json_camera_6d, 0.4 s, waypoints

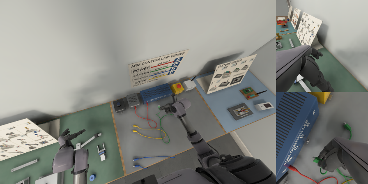R 199 142 805, -82 29 49, 55 18 82, 3, tips 13 38 124, 21 56 126, 5 56 126, -12 44 56, -28 40 51. L -416 260 610, 11 -21 97, 99 -8 -12, 96, tips 15 12 123, 26 -105 124, 5 -106 125, -16 -106 122, -40 -102 103. Base. Head -18 65. Camera 1656, 0 -42 -91
{"right": {"position": [0.199, 0.142, 0.805], "rotation": [-0.145, -0.941, 0.305, 0.549, 0.180, 0.816], "gripper": 0.003, "thumb": [0.013, 0.038, 0.124], "index": [0.021, 0.056, 0.126], "middle": [0.005, 0.056, 0.126], "ring": [-0.012, 0.044, 0.056], "little": [-0.028, 0.040, 0.051]}, "left": {"position": [-0.416, 0.260, 0.610], "rotation": [-0.106, -0.974, -0.199, 0.989, -0.082, -0.125], "gripper": 0.096, "thumb": [0.015, 0.012, 0.123], "index": [0.026, -0.105, 0.124], "middle": [0.005, -0.106, 0.125], "ring": [-0.016, -0.106, 0.122], "little": [-0.040, -0.102, 0.103]}, "base": [0.000, 0.000, 0.000], "head": [-0.314, 1.135]}

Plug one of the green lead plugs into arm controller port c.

{"right": {"position": [0.199, 0.142, 0.805], "rotation": [-0.145, -0.941, 0.305, 0.549, 0.180, 0.816], "gripper": 0.000, "thumb": [0.019, 0.070, 0.109], "index": [0.019, 0.038, 0.118], "middle": [0.005, 0.040, 0.117], "ring": [-0.012, 0.043, 0.056], "little": [-0.027, 0.039, 0.051]}, "left": {"position": [-0.416, 0.260, 0.610], "rotation": [-0.110, -0.974, -0.198, 0.988, -0.086, -0.126], "gripper": 0.096, "thumb": [0.015, 0.012, 0.123], "index": [0.026, -0.105, 0.124], "middle": [0.005, -0.106, 0.125], "ring": [-0.016, -0.106, 0.122], "little": [-0.040, -0.102, 0.103]}, "base": [0.000, 0.001, 0.000], "head": [-0.309, 1.134]}
